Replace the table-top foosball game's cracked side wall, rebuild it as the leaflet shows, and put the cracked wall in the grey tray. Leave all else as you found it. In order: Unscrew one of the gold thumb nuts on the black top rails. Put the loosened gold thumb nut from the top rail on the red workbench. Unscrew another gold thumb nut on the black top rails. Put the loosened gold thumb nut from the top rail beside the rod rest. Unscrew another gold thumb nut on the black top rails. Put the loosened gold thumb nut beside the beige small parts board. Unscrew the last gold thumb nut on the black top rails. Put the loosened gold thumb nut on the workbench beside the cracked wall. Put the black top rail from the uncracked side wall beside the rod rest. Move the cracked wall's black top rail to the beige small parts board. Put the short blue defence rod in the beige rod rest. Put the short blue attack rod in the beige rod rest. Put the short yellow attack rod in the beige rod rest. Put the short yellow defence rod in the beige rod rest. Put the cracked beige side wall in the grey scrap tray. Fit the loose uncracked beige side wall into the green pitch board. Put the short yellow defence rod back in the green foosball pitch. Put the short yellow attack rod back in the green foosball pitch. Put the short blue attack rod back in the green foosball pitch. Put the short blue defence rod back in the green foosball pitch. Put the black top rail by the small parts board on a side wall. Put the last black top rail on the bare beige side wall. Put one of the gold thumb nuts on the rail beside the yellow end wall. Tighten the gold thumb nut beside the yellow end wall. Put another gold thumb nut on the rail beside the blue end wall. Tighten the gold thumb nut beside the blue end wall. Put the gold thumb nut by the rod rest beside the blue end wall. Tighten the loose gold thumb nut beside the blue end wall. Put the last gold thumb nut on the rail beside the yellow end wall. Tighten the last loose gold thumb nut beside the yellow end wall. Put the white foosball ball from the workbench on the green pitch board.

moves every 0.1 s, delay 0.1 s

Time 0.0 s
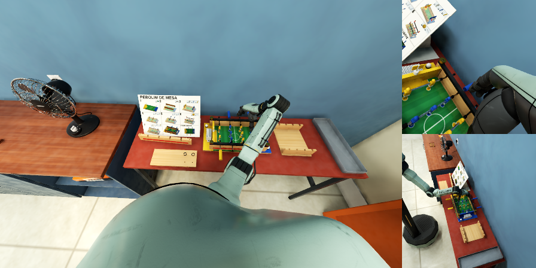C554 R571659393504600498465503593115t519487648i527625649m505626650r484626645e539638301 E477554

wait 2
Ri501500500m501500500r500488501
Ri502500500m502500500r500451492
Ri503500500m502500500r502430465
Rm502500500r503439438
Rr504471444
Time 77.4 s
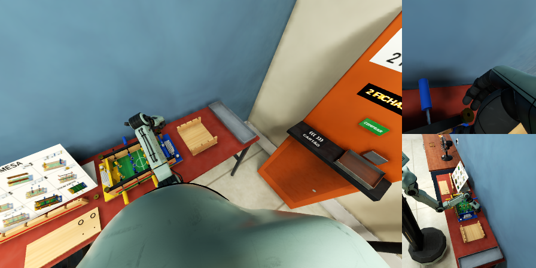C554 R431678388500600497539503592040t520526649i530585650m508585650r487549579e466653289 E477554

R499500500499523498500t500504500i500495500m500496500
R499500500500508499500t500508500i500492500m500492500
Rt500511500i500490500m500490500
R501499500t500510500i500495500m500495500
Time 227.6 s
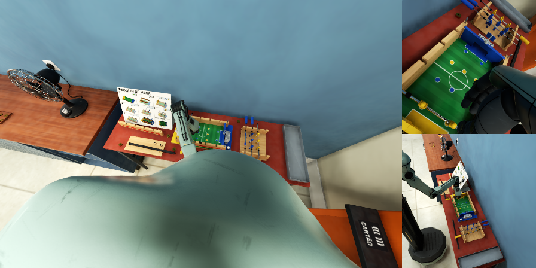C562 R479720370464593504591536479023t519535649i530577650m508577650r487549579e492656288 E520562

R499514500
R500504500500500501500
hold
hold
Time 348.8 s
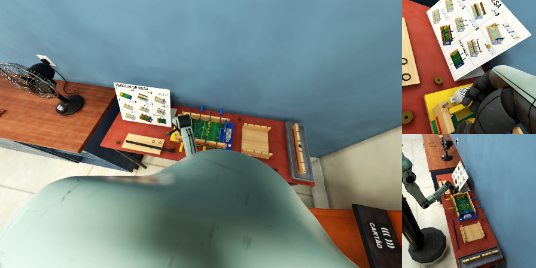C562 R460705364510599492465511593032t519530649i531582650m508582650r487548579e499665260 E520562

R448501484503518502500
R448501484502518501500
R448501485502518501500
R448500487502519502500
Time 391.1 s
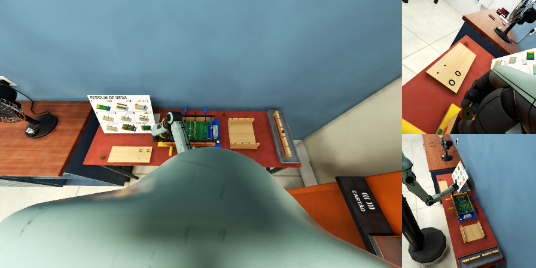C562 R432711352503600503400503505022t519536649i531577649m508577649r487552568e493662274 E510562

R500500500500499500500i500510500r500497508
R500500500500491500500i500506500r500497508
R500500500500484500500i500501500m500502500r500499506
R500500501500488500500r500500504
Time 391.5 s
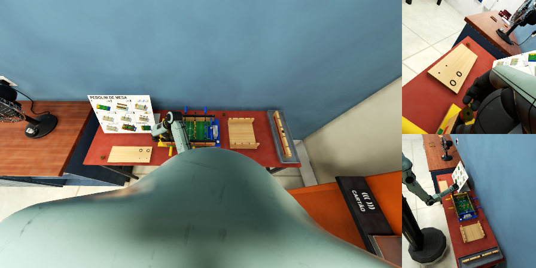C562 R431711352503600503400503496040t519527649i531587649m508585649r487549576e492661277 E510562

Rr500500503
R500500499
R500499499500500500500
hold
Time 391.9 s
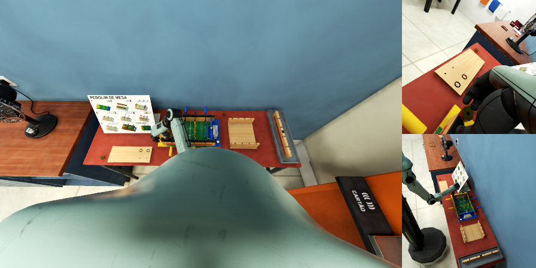C562 R431711352502600503401503489040t519527649i531586649m508585649r487549579e491660278 E510562

hold
R491499499
R484497498
R488497496
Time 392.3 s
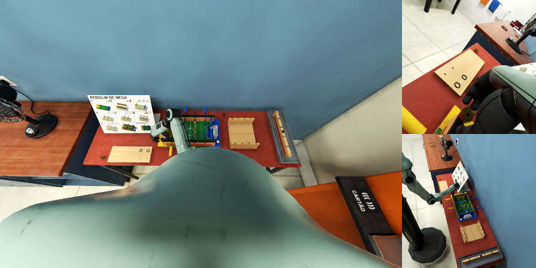C562 R429710351502600503401503489040t519526649i531586649m508585649r487549579e490660279 E510562

R495498495i500500501
R498499494t501507499
R498499494t501509499
R497500494t502510499
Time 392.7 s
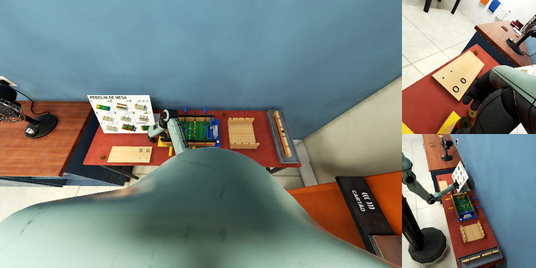C562 R427710350503600504401503489046t518521649i531586650m508585649r487549579e490660277 E510562

R495500494t502511499
R494500495t502512499
R494500496t501513498
R493500498t499513498
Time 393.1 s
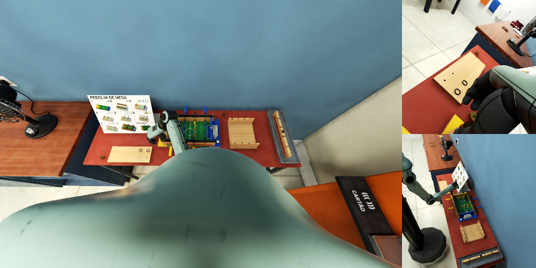C562 R425710347503600503401503489044t522523649i531586650m508585649r487549579e490661276 E510562

R493500499t497511498
R494500501
R494500502t495504499
R494500502t495501500
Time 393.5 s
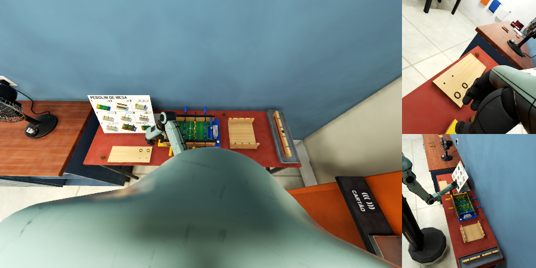C562 R423710347503600503401503489032t523534648i531586650m508585649r487549579e489661276 E510562

R495500503t494498500
R496500504t494496500
R496500504t494495500
R497500505t495493501
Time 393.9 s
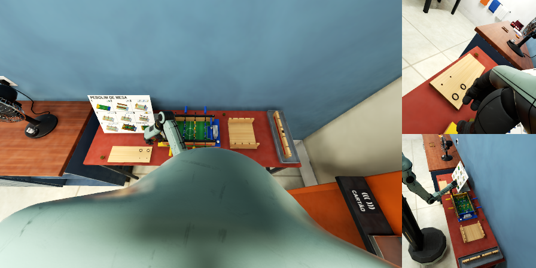C562 R421710347503600503401503489033t520534647i531586650m508585649r487549579e488660277 E510562

R498500506t495493501
R498500506t496492501
R499500507t496492501
R501500508t496491501
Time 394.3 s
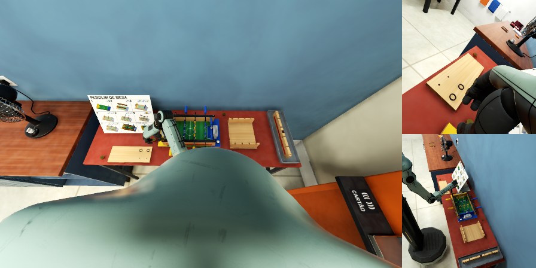C562 R419710349503600503401503489035t519531648i531586650m508585649r487549579e487659279 E510562

R502501507
R503501507t497490501
R505501507t498490501
R505501507t499489501
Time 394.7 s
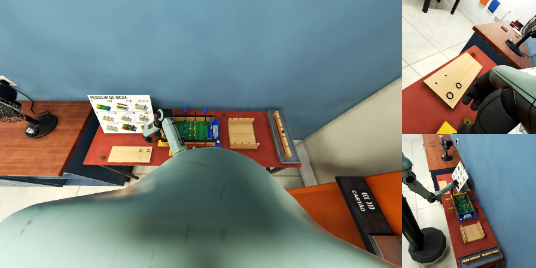C562 R419710352502600503401503489036t517531648i531586650m508585649r487549579e487658281 E510562

R506501505t500488501
R507501504t501489501
R507501503t503490501
R507501502t504492501
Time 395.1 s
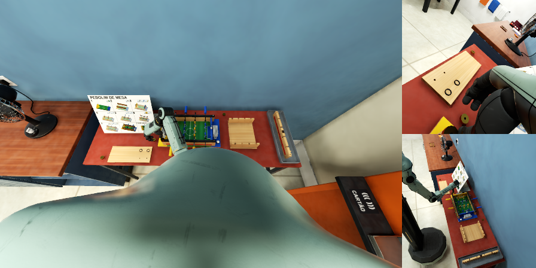C562 R421710354502600504401503488042t515525648i531586650m508585649r487549579e487658283 E510562

R507501501t505495501
R507501500t505497501
R507500499t505499501
R507500498t505501500
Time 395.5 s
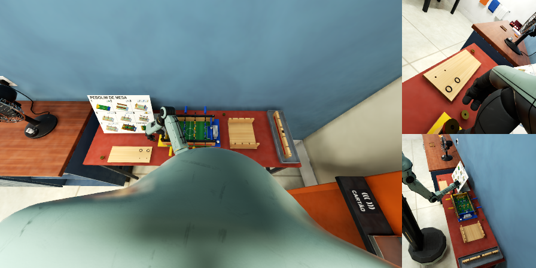C562 R423710355502600504401503488046t517520649i531586650m508585649r487549579e488658283 E510562

R507501497t505502500
R506501496t505503500
R505500495t505504500
R505500494t505504500
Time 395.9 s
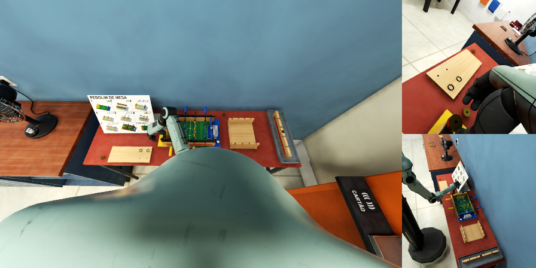C562 R425710354502600504401503488045t518522649i531586650m508585649r487549579e488658282 E510562

R504500493t506505500
R503500493t506506499
R502500493t506507499
Rt505508499
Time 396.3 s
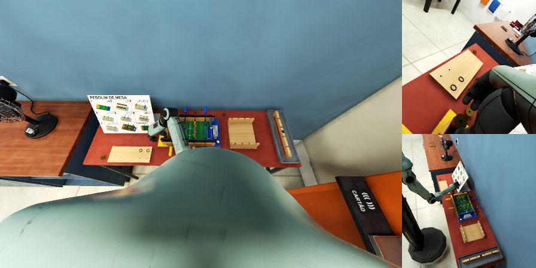C562 R427710352502600504401503488045t520522649i531586650m508585649r487549579e489660279 E510562

Rt504509499
Rt503510499
Rt502511499
R498500498
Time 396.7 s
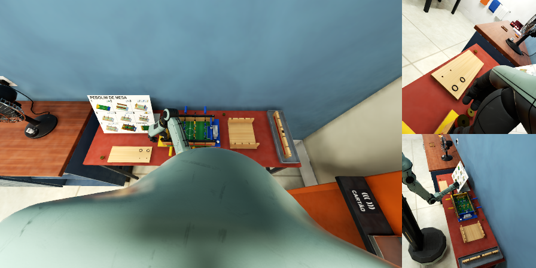C562 R427710351503600504401503489044t522523649i531586650m508585649r487549579e489660279 E510562

R498500495t501512498
R498500493
R497500493t501513498
R496500493t501513498
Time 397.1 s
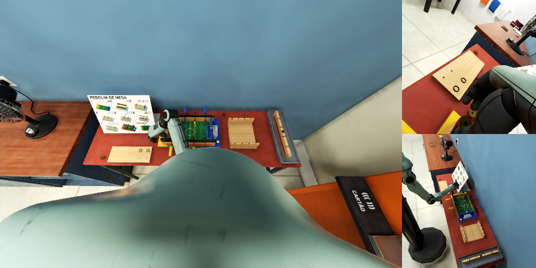C562 R427710350503600504401503489043t521523649i531586650m508585649r487549579e490660277 E510562

R495500494t500514498
R495500495
R494500497t498513498
R494500498t496510498
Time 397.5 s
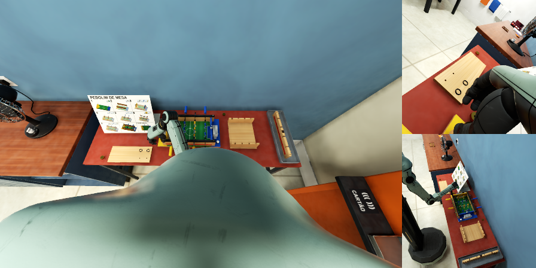C562 R426710347503600503401503489035t524531648i531586650m508585649r487549579e490661276 E510562

R494500499t495506498
R494500500t494502499
R494500501t495499499
R494499501t495497500
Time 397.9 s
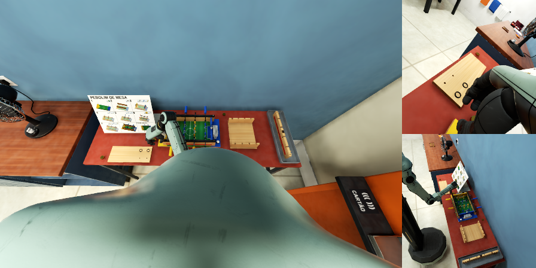C562 R423710346503600503401503489031t521536647i531586650m508585649r487549579e489661276 E510562

R494499502t495496500
R495500503t495495501
R495500504t495494501
R496500505t495494501
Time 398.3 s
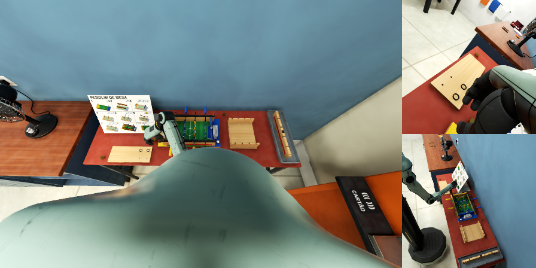C562 R421710347503600503401503489035t520532648i531586650m508585649r487549579e488660277 E510562

R497501505t495494501
R498501506t495493501
R499500506t495493501
R500500507t495492501
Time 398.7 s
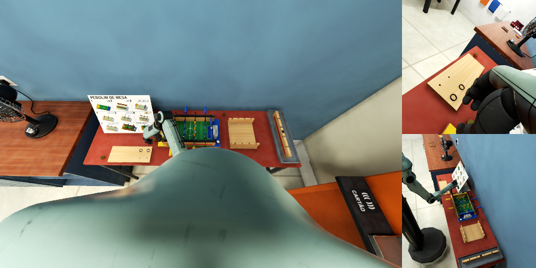C562 R419710349503600503401503489036t520530648i531586650m508585649r487549579e487659279 E510562

R501501508
R502501508t495491500
R504501507
R505501507t497490500
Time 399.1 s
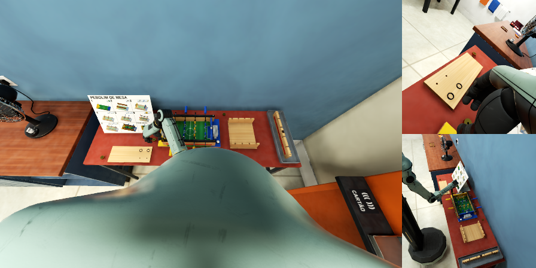C562 R419710351502600503401503489036t517531648i531586650m508585649r487549579e487659280 E510562

R505501507t498488501
R506501506
R507501504t501488502
R508501502t503489502
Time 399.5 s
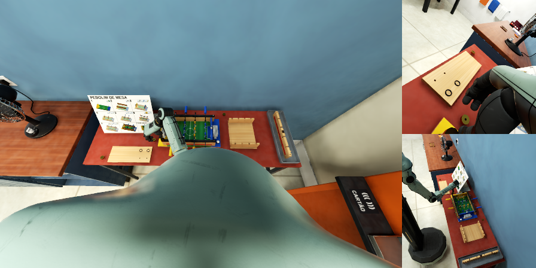C562 R420710353502600504401503488040t514526648i531586650m508585649r487549579e487658282 E510562

R508501501t504491501
R507501501t506494501
R507501500t507497500
R507500499t507499500
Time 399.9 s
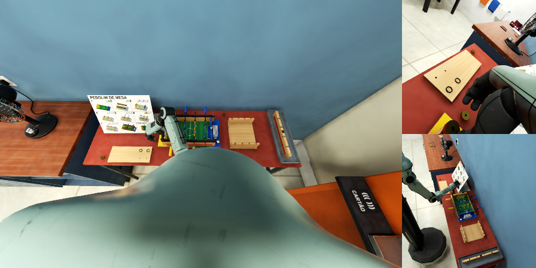C562 R422710354502600504401503488047t515520649i531586650m508585649r487549579e487658282 E510562

R507500497t507501500
R506500496t507503500
R505500495t506504500
R505500495t506506500
